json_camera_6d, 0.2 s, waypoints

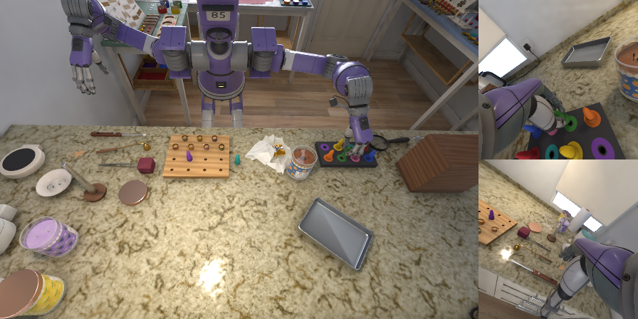R -509 -285 775, -3 58 81, -7 81 -58, 96, tips 15 -12 123, 21 106 124, 4 106 125, -13 107 122. L 406 -36 801, -1 58 81, -31 -77 55, 7, tips 16 -36 125, 24 -58 125, 6 -58 125, -10 -43 56. Base. Camera 694, 4 -58 -82
{"right": {"position": [-0.509, -0.285, 0.775], "rotation": [0.997, 0.074, -0.011, -0.067, 0.811, -0.581], "gripper": 0.096, "thumb": [0.015, -0.012, 0.123], "index": [0.021, 0.106, 0.124], "middle": [0.004, 0.106, 0.125], "ring": [-0.013, 0.107, 0.122]}, "left": {"position": [0.406, -0.036, 0.801], "rotation": [-0.951, 0.243, -0.192, -0.310, -0.775, 0.551], "gripper": 0.007, "thumb": [0.016, -0.036, 0.125], "index": [0.024, -0.058, 0.125], "middle": [0.006, -0.058, 0.125], "ring": [-0.010, -0.043, 0.056]}, "base": [0.000, 0.000, 0.000]}

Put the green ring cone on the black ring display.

{"right": {"position": [-0.509, -0.285, 0.775], "rotation": [0.997, 0.075, -0.011, -0.067, 0.811, -0.581], "gripper": 0.096, "thumb": [0.015, -0.012, 0.123], "index": [0.021, 0.106, 0.124], "middle": [0.004, 0.106, 0.125], "ring": [-0.013, 0.107, 0.122]}, "left": {"position": [0.405, -0.031, 0.810], "rotation": [-0.951, 0.243, -0.193, -0.310, -0.775, 0.552], "gripper": 0.000, "thumb": [0.015, -0.047, 0.121], "index": [0.023, -0.054, 0.124], "middle": [0.005, -0.050, 0.121], "ring": [-0.010, -0.043, 0.056]}, "base": [0.000, 0.000, 0.000]}
